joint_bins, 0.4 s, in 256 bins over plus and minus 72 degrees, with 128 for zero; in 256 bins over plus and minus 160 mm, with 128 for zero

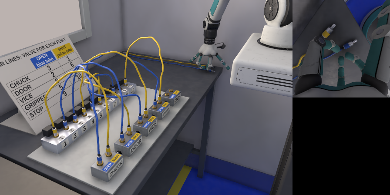R joints 54 64 79 0 37 -140, 417 -493 875, 0 0 -100, 7 100 0, 21, tips 0 -19 132, 112 -37 129, 11 15 133, -11 15 132, -113 -37 129. Torso joints 840. Base. Camera 54 900 1442, 42 -77 -47, -88 -47 -1

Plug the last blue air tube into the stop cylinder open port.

128 132 125 129 127 127 35 128 128 128 128 128 128 128 128 128 128 128 128 128 128 128 128 128 128 128
